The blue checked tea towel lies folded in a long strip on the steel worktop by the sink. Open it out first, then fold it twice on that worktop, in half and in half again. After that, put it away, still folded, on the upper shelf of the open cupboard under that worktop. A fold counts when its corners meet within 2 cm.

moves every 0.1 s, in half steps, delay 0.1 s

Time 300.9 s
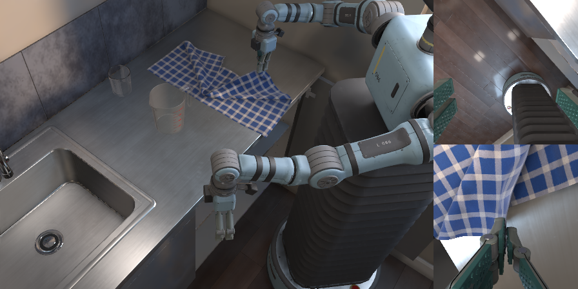C551 R553773565504600495449506586001e610722579 L512758398500600500488500599120e571710405

R497456459489536493500
R500456454487538493500
R501460451487536493500
R502460447487536492500
R501462443484536490500
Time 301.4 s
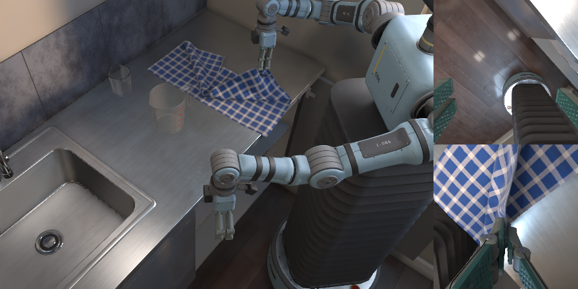C551 R553761554505599485481516597001e606720578 L512758398500600500488500599120e571710405

R501472437482536491500
R500482435482534489500
R500498435483534486500
R502514439485534486500
R501528443487534485500
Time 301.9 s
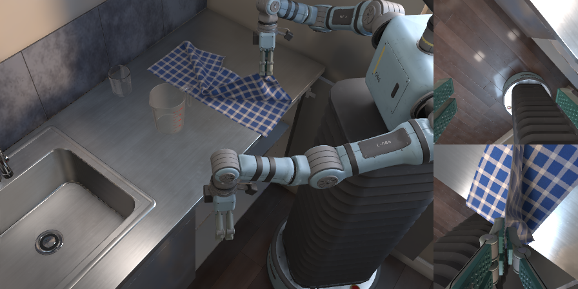C551 R553755538507595471513528595001e601725573 L512758398500600500488500599120e571710405

R501538449489534485500
R501548449491534484500
R501556443493534483500
R503562438495530483500
R503562436498526486500
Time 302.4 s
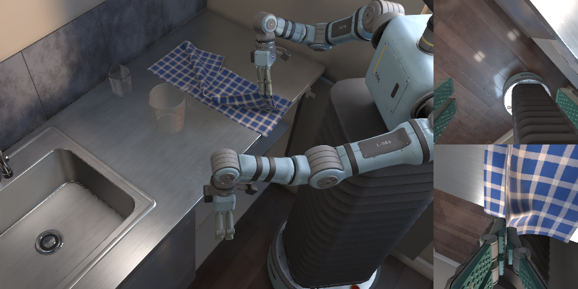C551 R553766524511591459545532583001e601737561 L512758398500600500488500599120e571710405

R501550449499520492500
R500534466503512497500
R502516485
hold
hold
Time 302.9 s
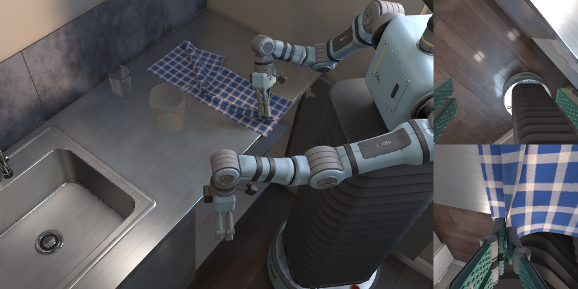C551 R553778513511590457559528575001e602746548 L512758398500600500488500599120e571710405

hold
R500500500500502500500
hold
hold
R500518485497502499500
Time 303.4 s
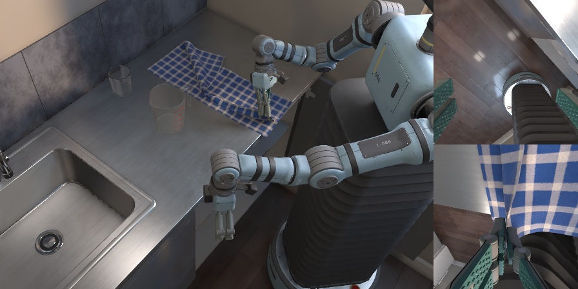C551 R553778513511590457560529575001e603746548 L512758398500600500488500599120e571710405

R500548466497504497500
R501550464497504499500
R500524481498502501510
R501504496501500502500
R500500500
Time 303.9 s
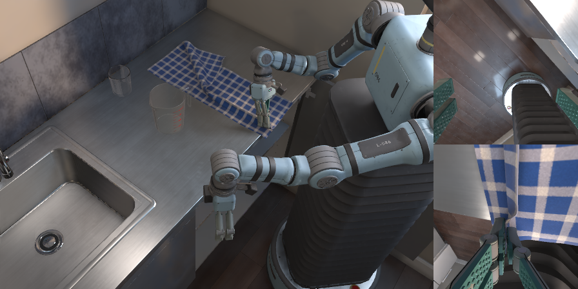C551 R553786507512588455561529573003e604750541 L512758398500600500488500599120e571710405

hold
R500500500500500500514
R496500495499500503500
R489500487497502503521
R488500483497502503500
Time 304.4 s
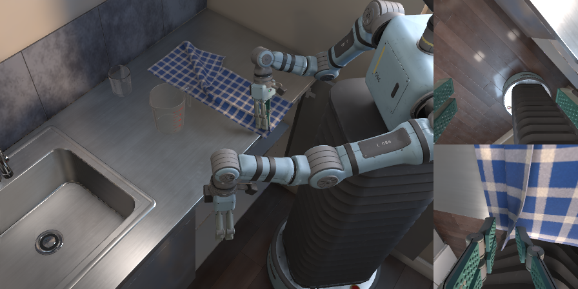C551 R553786507511589455561530574026e604750541 L512758398500600500488500599120e571710405

R488498483497504505500
R491484497498502507500
R493462517501496508500
R494442533504490511500
R495428544507484517500
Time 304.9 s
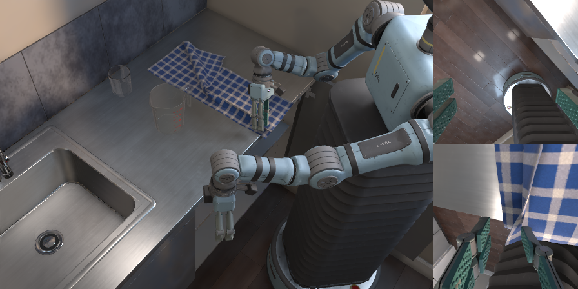C551 R550782505506589454560534573040e603749541 L512758398500600500488500599120e571710405

R496440535506486513500
R499470517
R501494502500498500500
hold
hold
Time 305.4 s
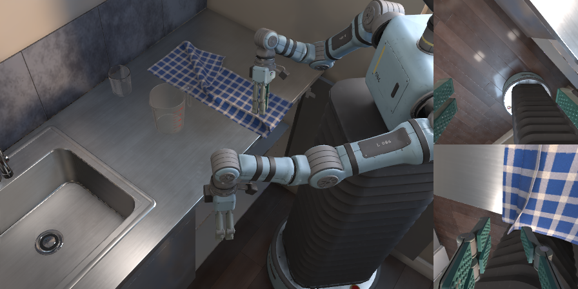C551 R549771512502591458551536578040e601745549 L512758398500600500488500599120e571710405

hold
hold
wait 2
R486472534498506494495
R473446567496512487500
R466436586493518483500
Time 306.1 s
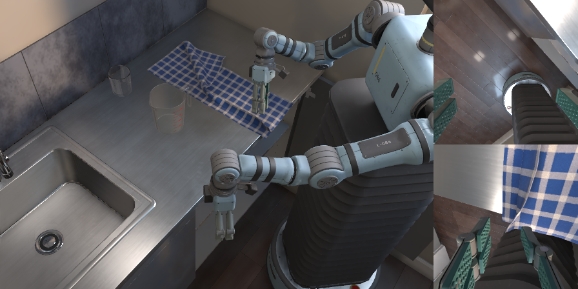C551 R549769514503590457552535578040e599743552 L512758398500600500488500599120e571710405

R468438590493524483500
R469444587495530483500
R470452583497534484500
R472458578497536484500
R475464575498536486500
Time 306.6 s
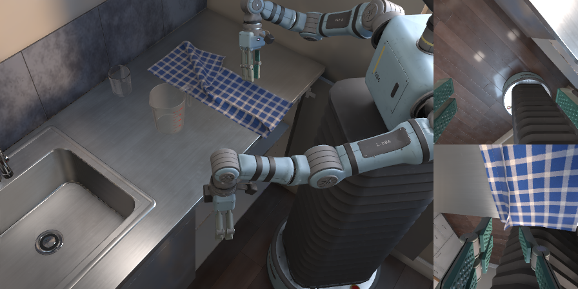C551 R540754537506587450573530561035e592726568 L512758398500600500488500599120e571710405

R474468575499538490500
R472470578501540491500
R474472577501540491500
R475472573502538493500
R472472572505538494500
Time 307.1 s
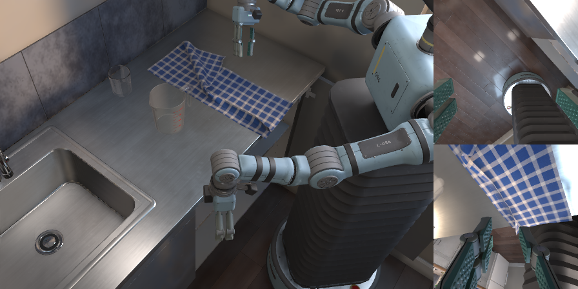C551 R533745557498585447592522532035e590715574 L512758398500600500488500599120e571710405

R470474572509540495500
R470480570515538495500
R470482570520536496500
R470484564524534497500
R471486560528532495500
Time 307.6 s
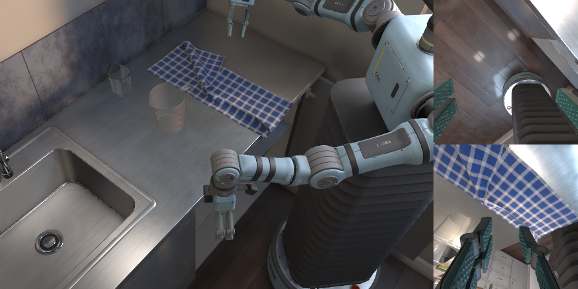C551 R526739575487589456599516502035e585707574 L512758398500600500488500599120e571710405

R473490553531528492500
R477492547532526490500
R481494540534522487500
R484496536536520487500
R487494531538518486500
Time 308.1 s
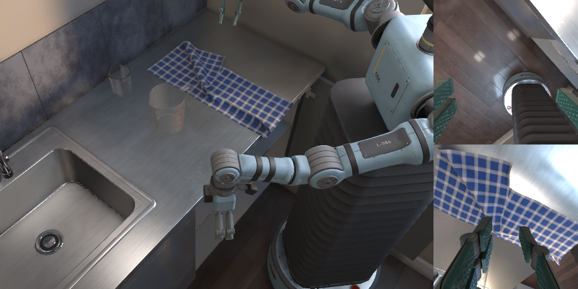C551 R520737588487597482598510481035e576701569 L512758398500600500488500599120e571710405

R489492526536516487500
R491490524538514486500
R493486519536512487500
R495490510525508492500
hold
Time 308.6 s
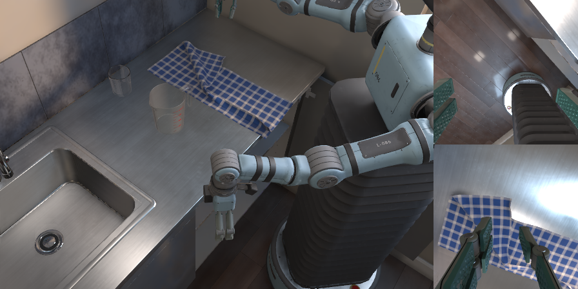C551 R518735595499599513595505470035e568698561 L512758398500600500488500599120e571710405

hold
hold
hold
R502504499 L500506500
R500514500e500514500 L500516500e500516500
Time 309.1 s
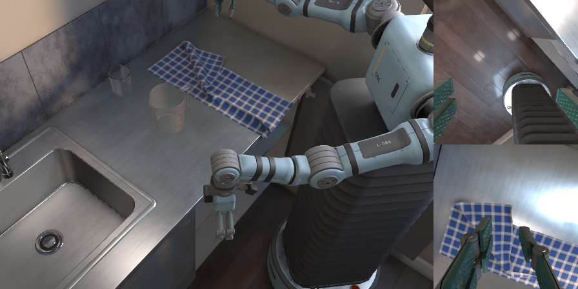C551 R517734596500598518595506469035e568698560 L512758398500600500488500599120e571710405

R500526500e498526501 L500526500e500530500
R500540500e498540501 L500540500e500544500
R500546500e500546500 L500546500e500546500
R500552500e503548501 L500552500e502546499
R502546499e503544501 L500546500e500542500
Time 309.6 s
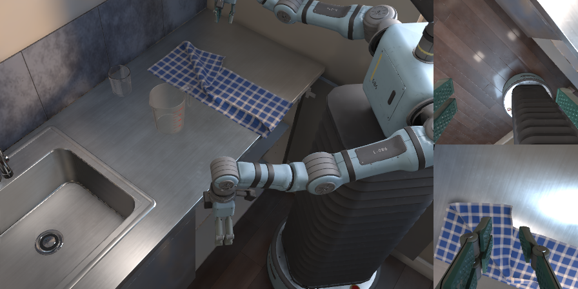C551 R517743596500598518595505469035e568706560 L512767398500600500488500599120e571718405

R502538499e500540500 L499538498e500540500
R502540499e500542500 L499540498e500542500
R502544499e500544500 L502544499e500544500
R500538500e500538500 L500536500e500540500
R500536500e497536499 L500536500e500540500
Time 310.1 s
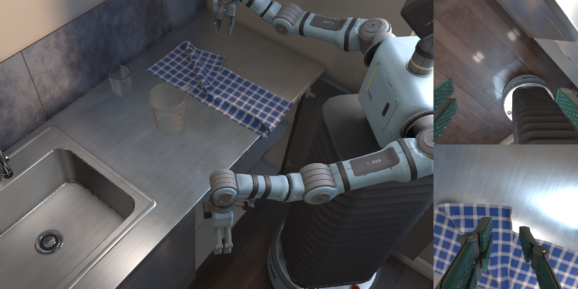C551 R517755596500598518595505469035e568718560 L512779398500600500488500599120e571729405

R499540498e500540500 L500542500e500542500
R502540499e500540500 L500542500e500542500
R500540500e500540500 L500540500e500542500
R500542500e500542500 L502540499e500544500
R500540500e500540500 L502540499e500542500
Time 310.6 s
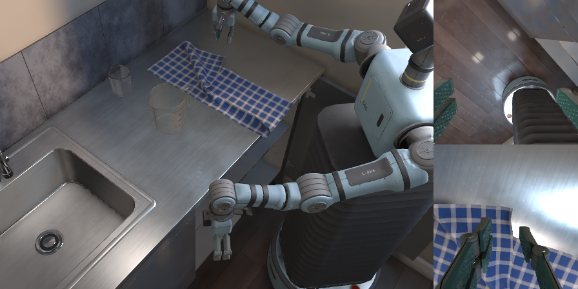C551 R517765596500598518595506469035e568728560 L512790398500600500488500599120e571740405

R502538499e500538500 L500538500e500538500
R502536499e500538500 L500538500e500538500
R500538500e500538500 L500538500e500538500
R500538500e500538500 L500538500e500540500
R500538500e498538501 L500536500e500540500
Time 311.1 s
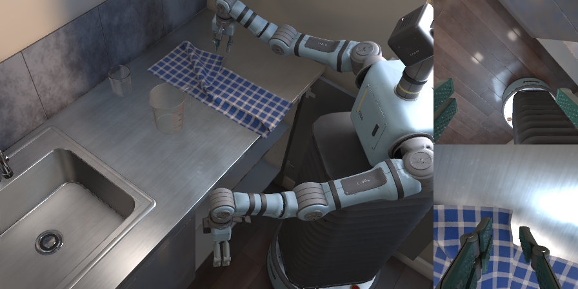C551 R517776596500598518595506469035e568739560 L512800398500600500488500599120e571750405

R500530500e497534499 L500530500e498538501
R502522499e497526499 L500522500e498530501
hold
hold
hold
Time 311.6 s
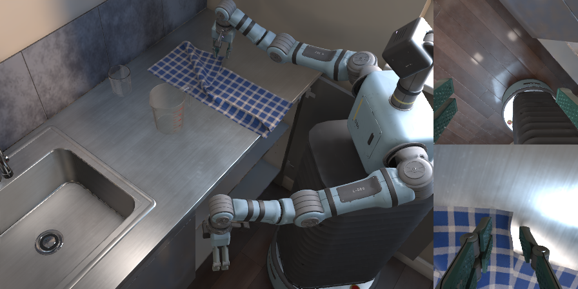C551 R517783596500598518595505469035e568747560 L512807398500600500488500599120e571759405

hold
hold
R499502498
R499506498
R498510501
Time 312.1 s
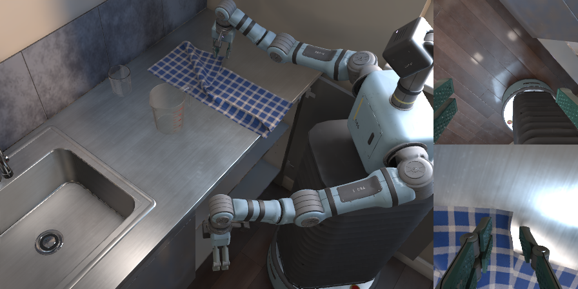C551 R517783596500598518595506469035e568746560 L512807398500600500488500599120e571758405

R498512501
R498512501
R498512501
R498512501499500498500
R498510501
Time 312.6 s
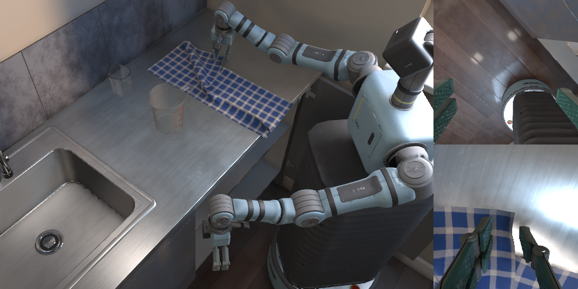C551 R517786596500598518595505469035e568747560 L512807398500600500488500599120e571758405

R498510501
R498510501
R500508500
R500508500
R500508500
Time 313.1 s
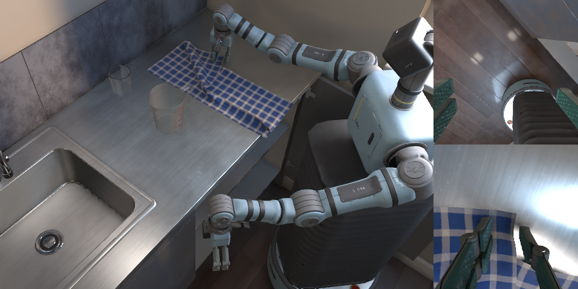C551 R516788596501598518595504469035e567747559 L512807398500600500488500599120e571758405

R502508499
R500500500
hold
hold
hold
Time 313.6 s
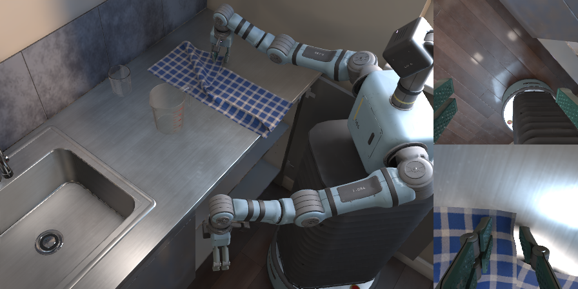C551 R516789596501598518595505469035e567747559 L512807398500600500488500599120e571758405

hold
hold
hold
R501502502500500500496
R499502503501500502500
R496500501501500502491
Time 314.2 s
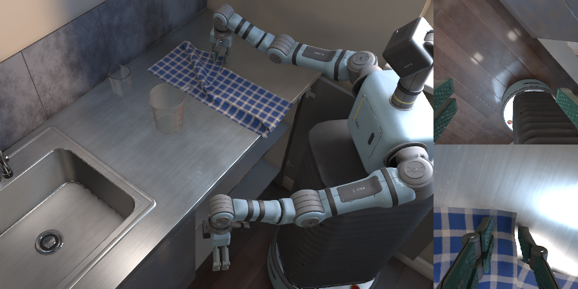C551 R516789596501598518595505469031e567747559 L512807398500600500488500599120e571758405

R492502502501500504500
R492502502501500504490
R492500502503500501490
R492500502502500499494
R492500502500500500500
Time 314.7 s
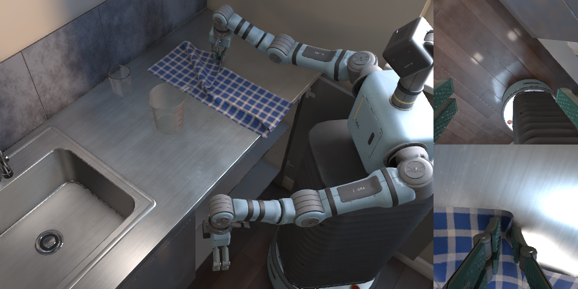C551 R514789597499598519595507469011e567747559 L512807398500600500488500599120e571758405

R492500502500500500497
R492498502
R494498502500500500495
hold
R496500501
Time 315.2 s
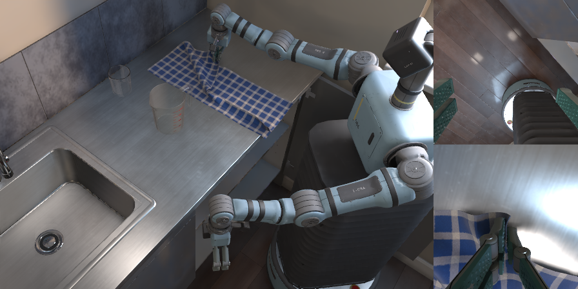C551 R513789597499598518595507469002e565741558 L512807398500600500488500599120e571758405

hold
hold
hold
hold
R489462497502500506500
R477430495502498512500
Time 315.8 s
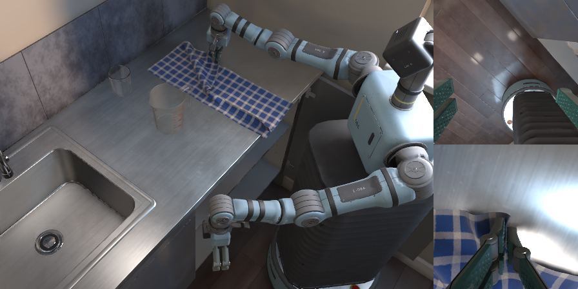C551 R512789597499598518595507469001e565740557 L512807398500600500488500599120e571758405

R484444495
hold
hold
hold
hold
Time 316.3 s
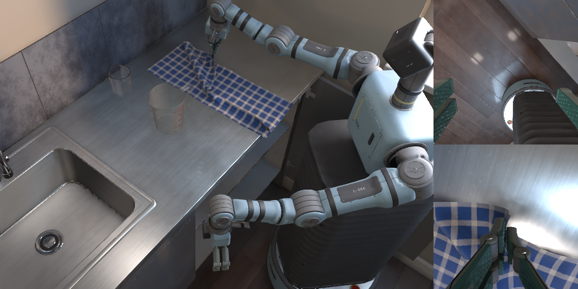C551 R509779597494598519595512470001e564736557 L512807398500600500488500599120e571758405

R500498500
hold
R497486497501492502500
R490468495500478506500
R485454492501468508500
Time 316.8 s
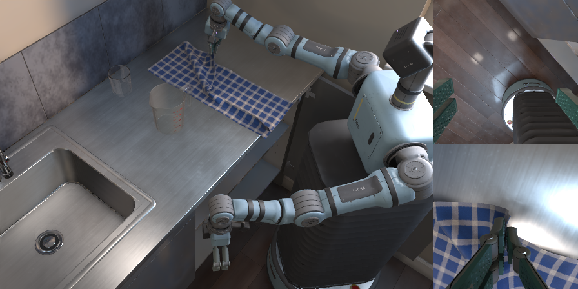C551 R509778597493598519595513472001e564736557 L512807398500600500488500599120e571758405

R482452491501466508500
R480456490503466510500
R476460489504466511500
R474462489506464513500
R472464490508466512500
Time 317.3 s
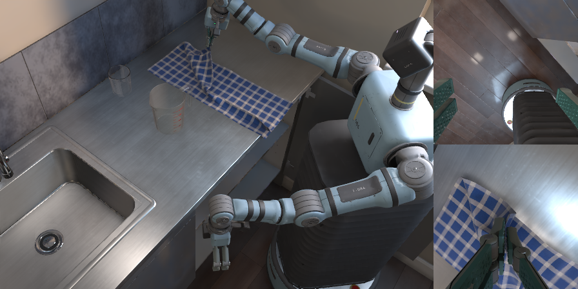C551 R504766594479596517598521501001e564734557 L512807398500600500488500599120e571758405

R472470490511468513500
R469470489512468513500
R465472490515468514500
R465476490515468514500
R463478489516470516500
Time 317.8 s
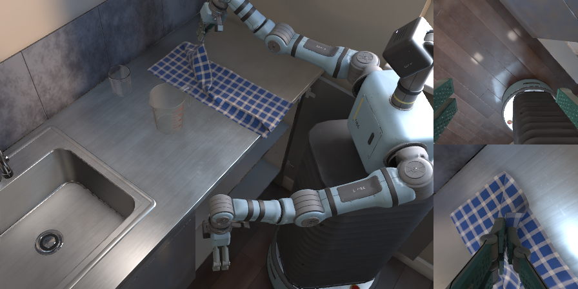C551 R496758591464592518590529532001e563734556 L512807398500600500488500599120e571758405

R461480489517470515500
R459486490517472515500
R458494488519472515500
R458506486521472514500
R453520485524472516500
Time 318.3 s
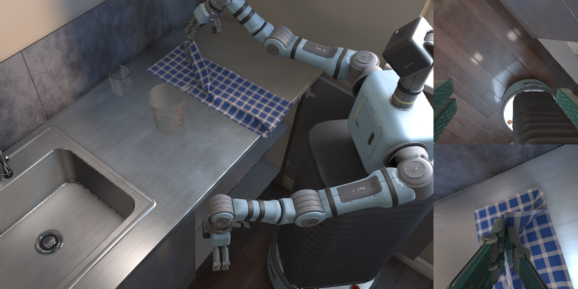C551 R486754589448583520574532559001e563736555 L512807398500600500488500599120e571758405

R452534486524474516500
R450544487524474516500
R450552487522478518500
R447558485522480522500
R442562483523484526500
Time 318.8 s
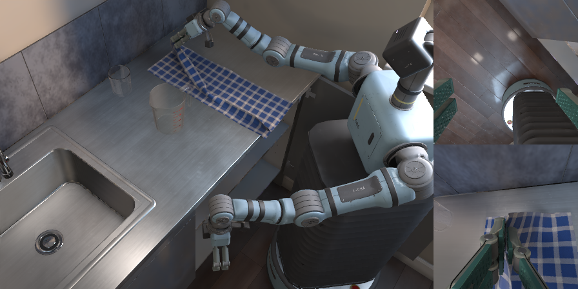C551 R473763585433571522554525580001e563746552 L512807398500600500488500599120e571758405

R442564483520488529500
R455554485515492529500
R474538489512496524500
R488520495507498515500
hold
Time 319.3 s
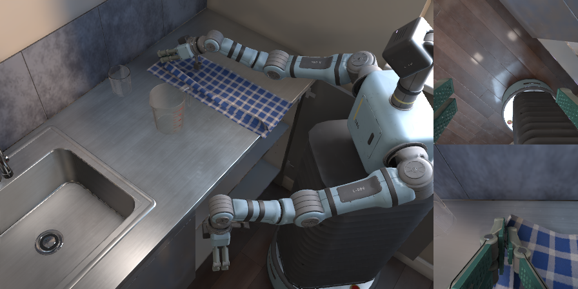C551 R460777581418551525540522589001e564757548 L512807398500600500488500599120e571758405

R500502500
hold
hold
hold
hold
R491514499495504504500
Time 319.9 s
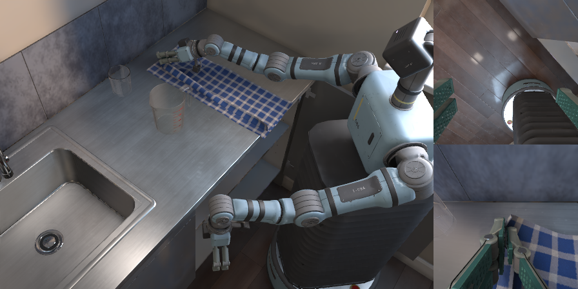C551 R459778581416548525540522589001e565758548 L512807398500600500488500599120e571758405

R482526497491506505500
R482528495492506507500
R486522494494506506500
R492518494495506506500
R496512495
